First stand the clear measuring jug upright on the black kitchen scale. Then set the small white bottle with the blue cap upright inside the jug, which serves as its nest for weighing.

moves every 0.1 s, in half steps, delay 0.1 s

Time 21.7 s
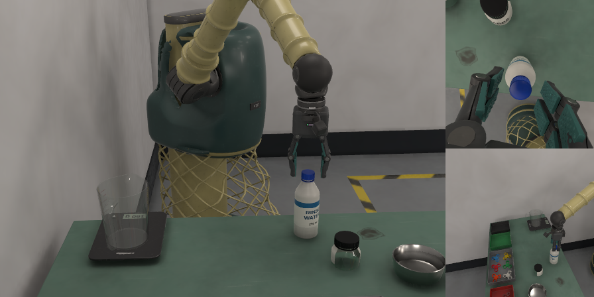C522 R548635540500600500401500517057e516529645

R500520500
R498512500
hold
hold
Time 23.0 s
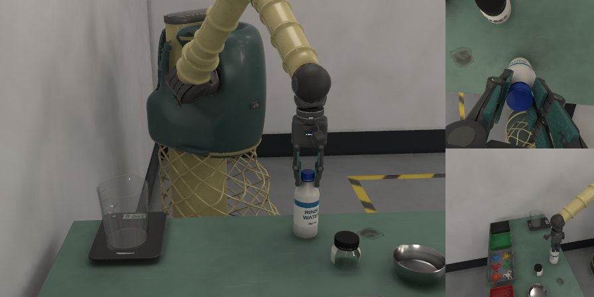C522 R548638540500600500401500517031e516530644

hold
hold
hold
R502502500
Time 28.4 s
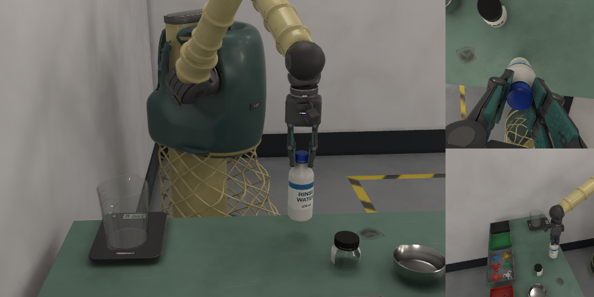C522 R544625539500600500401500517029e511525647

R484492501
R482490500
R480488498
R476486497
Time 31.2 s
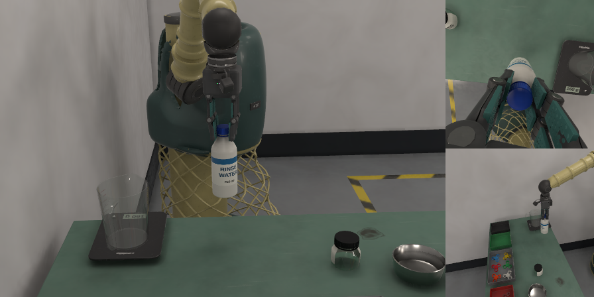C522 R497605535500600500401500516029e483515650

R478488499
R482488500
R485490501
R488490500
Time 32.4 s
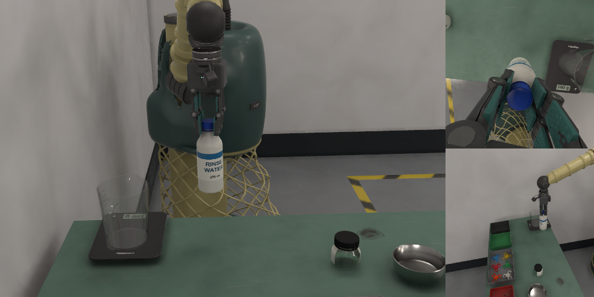C522 R490602534500600500401500516029e480514650

R493492503
R491490502
R487488501
R484486501
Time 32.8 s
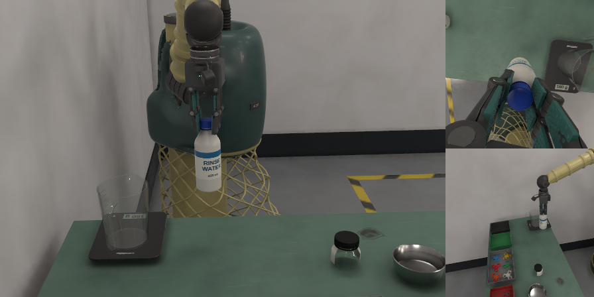C522 R488601534500600500401500516029e479514651

R482484500
R478482499
R476480499
R476478499
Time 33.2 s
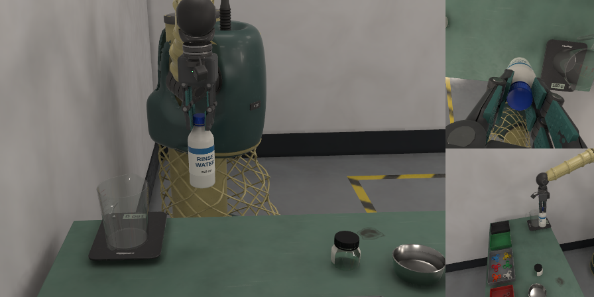C522 R484598534500600500401500517029e477513651

R474478499
R470478498
R467478499
R465478499
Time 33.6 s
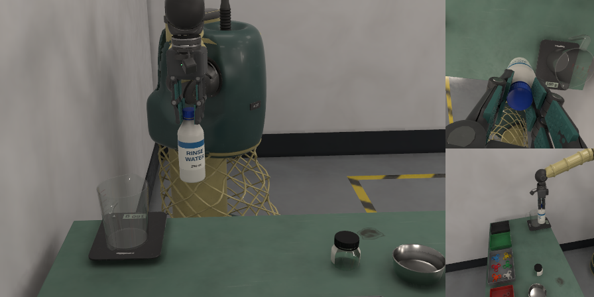C522 R477594533500600500401500516029e472513651

R465478499
R464480499
R460484498
R458486497
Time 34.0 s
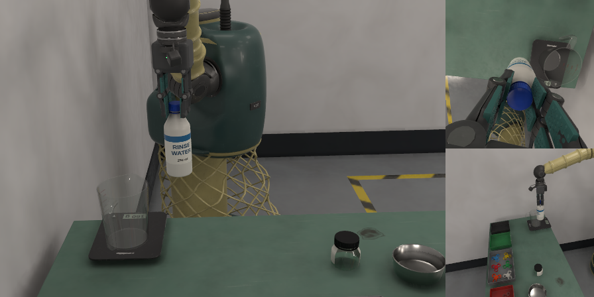C522 R470590532500600500401500516029e469513651

R460488498
R458490497e486502497
R458494497e501504494
R458498495e512504492
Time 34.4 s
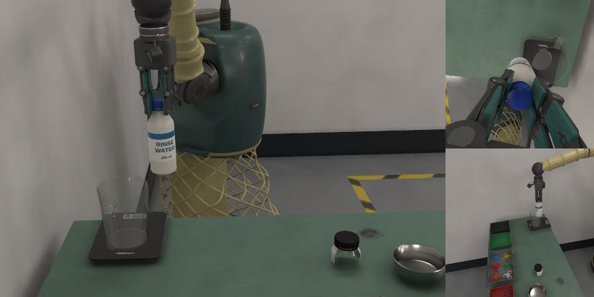C522 R460588531500600500401500517029e465513650

R460498496e504504493
R464498499e493504494
R463500500e501504494
R464500499e512504490
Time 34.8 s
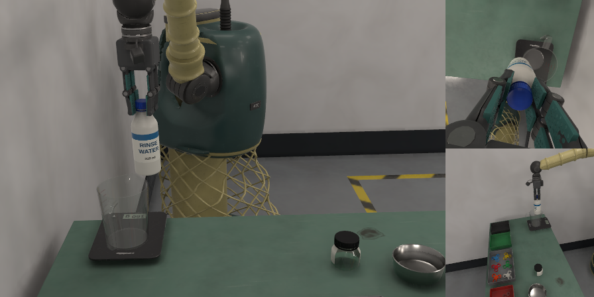C522 R451588530500600500401500516029e465514649

R466502497e506506491
R467504499e493506492
R469504500e485504495
R471504500e485502495
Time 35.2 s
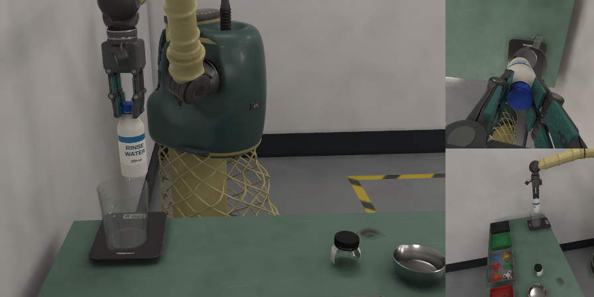C522 R445590530500600500401500516029e465515647

R478506499
R482506500
R485504501e501504494
R489504502e511504494
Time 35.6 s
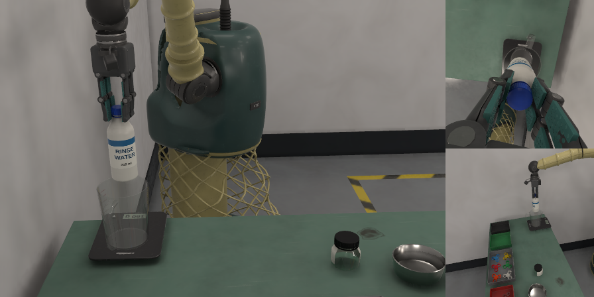C522 R439591529500600500401500516029e462516646

R494502501e518504493
Re518504493
hold
hold
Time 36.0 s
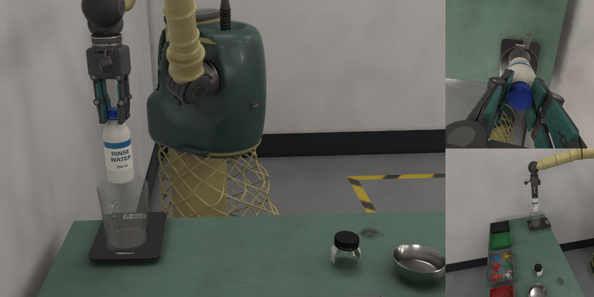C522 R437592529500600500401500516029e465517645

R500496502
hold
hold
hold
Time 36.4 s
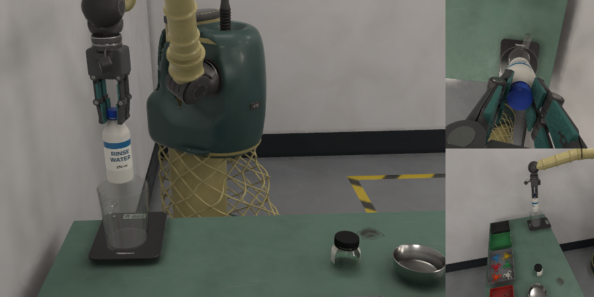C522 R437592529500600500401500516029e465517645

R502496502
hold
hold
R502498502
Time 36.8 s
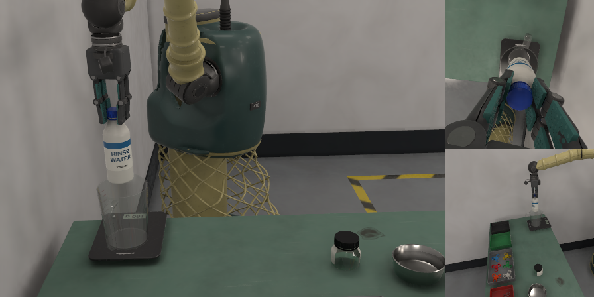C522 R437592529500600500401500516029e465517645

R502502502
R502506502
R502512502
R502518502
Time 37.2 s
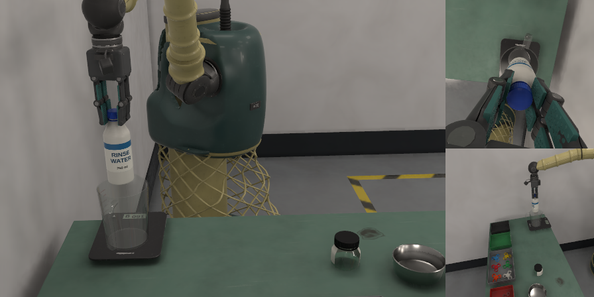C522 R437594529500600500401500516029e465517645

R502520502
R502524502
R500526502
R500530502
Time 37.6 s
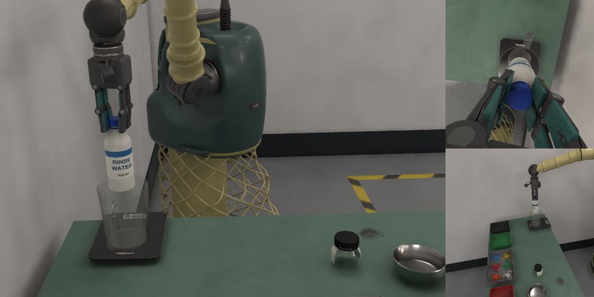C522 R438598529500600500401500516029e465517644

R502532502
R502534502
R502534502
R500534502
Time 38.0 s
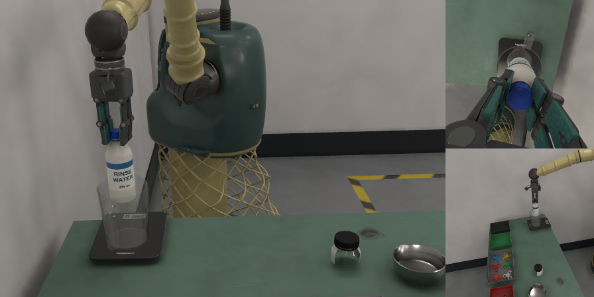C522 R437607529500600500401500517029e465519642

R500536500
R500536500e505508487
R502534502e506506489
R501534504e502506490
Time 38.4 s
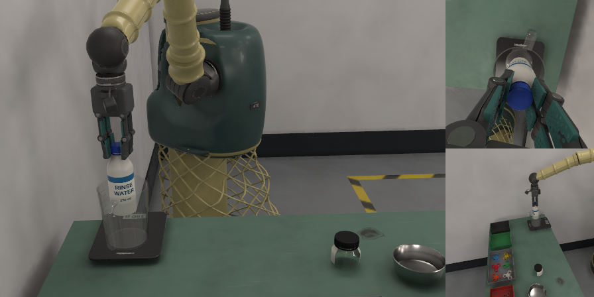C522 R437615529500600500401500516029e465520640

R501532504
R502530502
R502530502
R500526502
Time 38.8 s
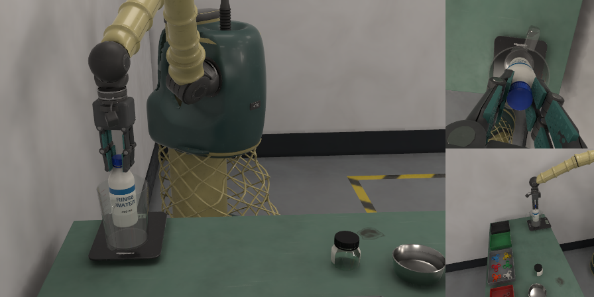C522 R437623529500600500401500516029e466522638

R500522502
R502518502
R502514502
R502508502
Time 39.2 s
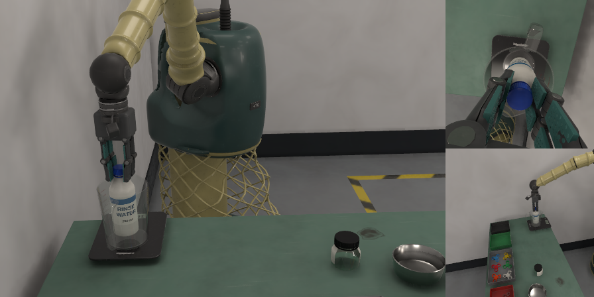C522 R437629529500600500401500516029e465523636

hold
R502498502
hold
hold
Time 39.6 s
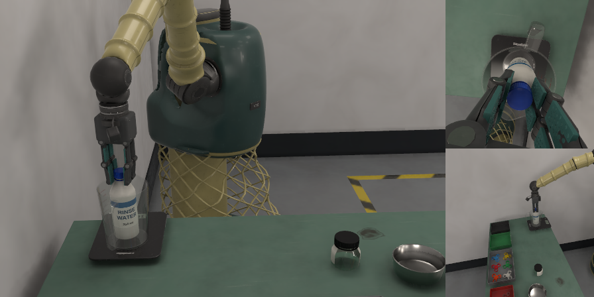C522 R437630529500600500401500516029e465523636

R500498502
R500500502
R500502502
R502502502
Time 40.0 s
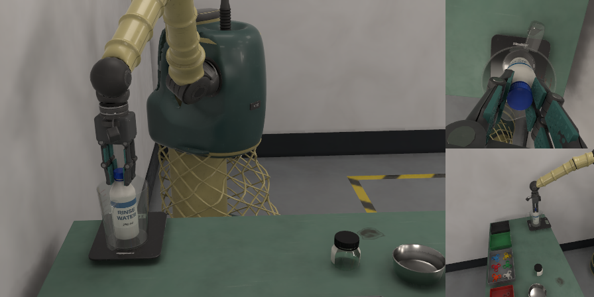C522 R437630529500600500401500516029e465523636

hold
R502500500
R502500500
R500502502
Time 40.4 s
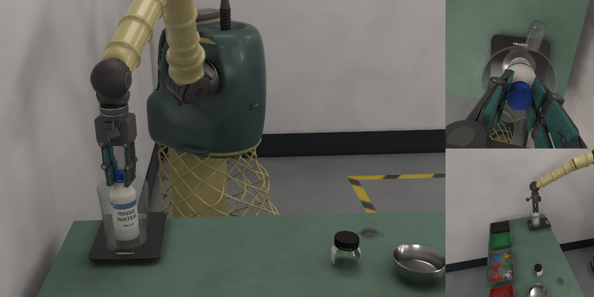C522 R437631529500600500401500516029e465523636

R500502502
R502500502
R502500502
R502502502
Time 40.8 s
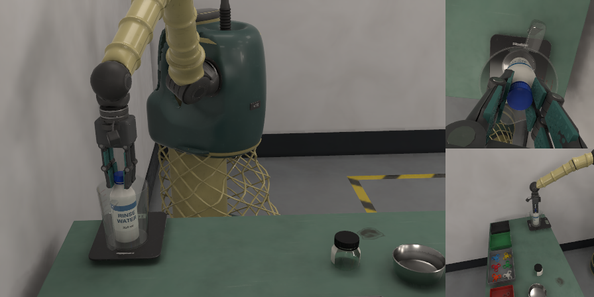C522 R437632529500600500401500516029e465524635

R502502502
R500496502
hold
hold
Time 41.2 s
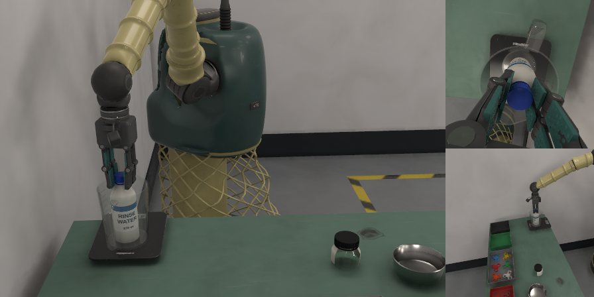C522 R437632529500600500401500516029e465524635

hold
hold
hold
R502498502500500500536
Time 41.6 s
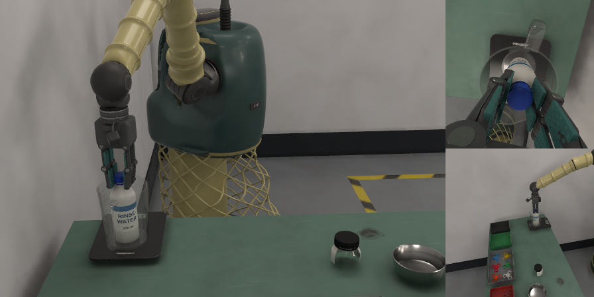C522 R437632529500600500401500516029e465524635

hold
hold
hold
hold
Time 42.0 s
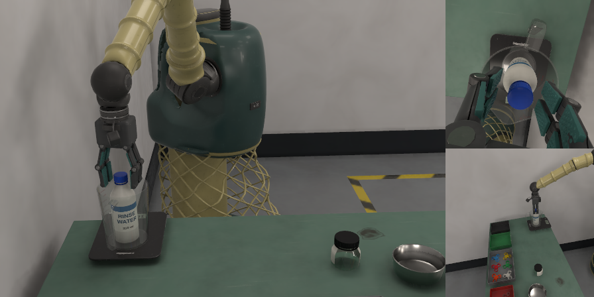C522 R437632529500600500401500516065e465524635

hold
R502494500500500500540
R502486502500500500540
R500474502500500500540
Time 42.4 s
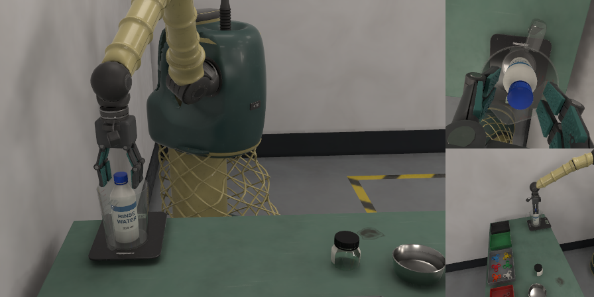C522 R437632529500600500401500516078e465523636

R500464502500500500522
R502454500
R502448500
R504442501
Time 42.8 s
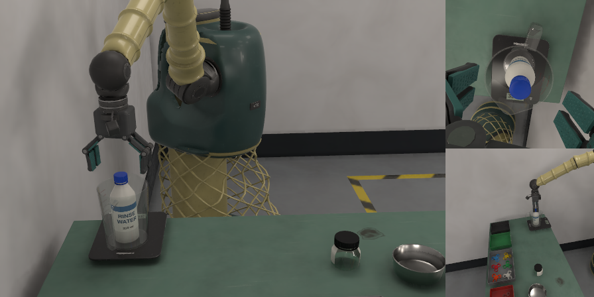C522 R437625529500600500401500516112e465522638

R506438501
R510432500
R518428500
R532436503
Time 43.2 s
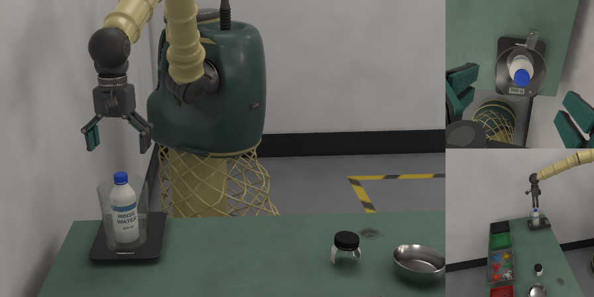C522 R439610529500600500401500516112e467518642

R546448505
R554462507
R555470509
R556478508
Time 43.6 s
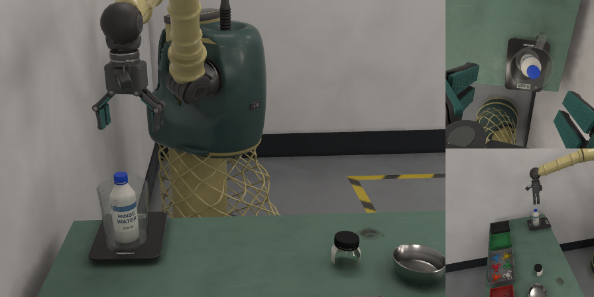C522 R449600530500600500401500516112e473516646

R554480507
R546484504
R536486503
R526492503
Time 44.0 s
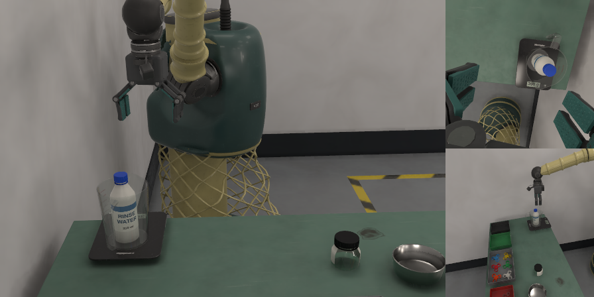C522 R458596531499600500401499517112e477515648

R518496504
hold
hold
R500498500
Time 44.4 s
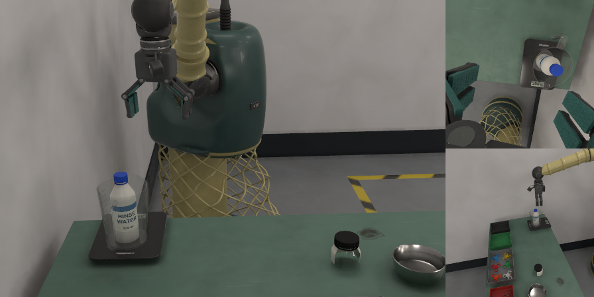C522 R462595532500600500401500516112e479515649

hold
hold
hold
hold
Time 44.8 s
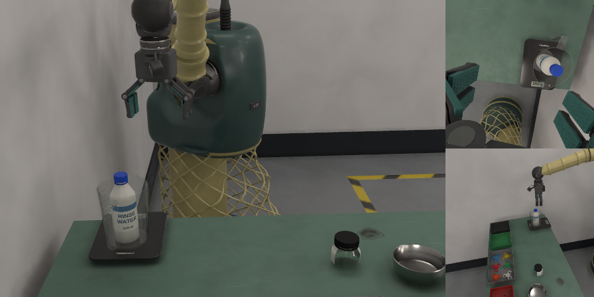C522 R462595531500600500401500516112e479515649

hold
hold
hold
hold
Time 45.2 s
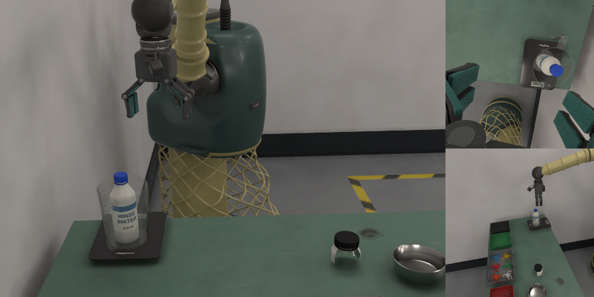C522 R462595531500600500401500516112e479515649

hold
hold
hold
hold
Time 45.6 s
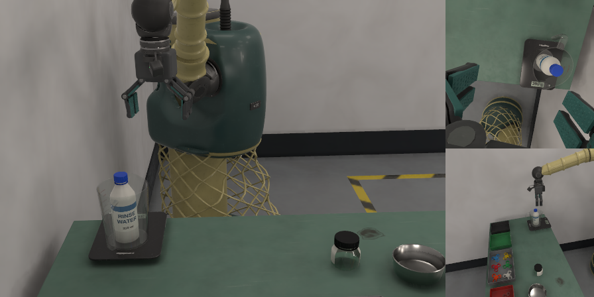C522 R462595531500600500401500516112e479515649

done
